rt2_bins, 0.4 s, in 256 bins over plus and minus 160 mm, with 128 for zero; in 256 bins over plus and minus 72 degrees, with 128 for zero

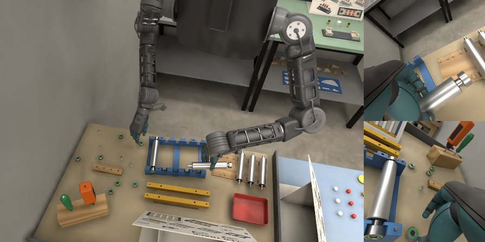R 237 -259 56, 0 0 -100, 98 -17 0, 23, tips 15 21 124, 15 74 126, 6 43 74, -10 40 66. L 338 102 168, 28 8 -96, 90 32 29, 26, tips 15 -27 124, 21 -68 125, 4 -68 125, -13 -68 122. Base. Camera 981 114 1211, -61 -15 -78, -30 95 6

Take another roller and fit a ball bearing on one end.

0 128 128 128 128 128 128 195 128 128 128 128 128 128 128 128 128 128 128 128 128 130 128 128 128 88 225 128 128 128 128 128 128 128 128 128 128 128 128 128 128 128
